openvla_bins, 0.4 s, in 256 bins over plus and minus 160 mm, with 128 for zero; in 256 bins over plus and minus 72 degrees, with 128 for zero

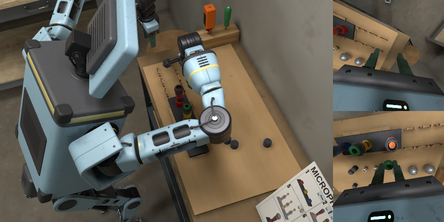R 93 -109 1422, 7 56 82, -39 -74 54, 25. L -68 -290 1508, 6 55 83, -47 -72 52, 50. Base. Camera 1291, -6 -56 -83

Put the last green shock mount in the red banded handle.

105 122 126 128 128 128 2 128 128 128 128 128 128 116 128 128 128
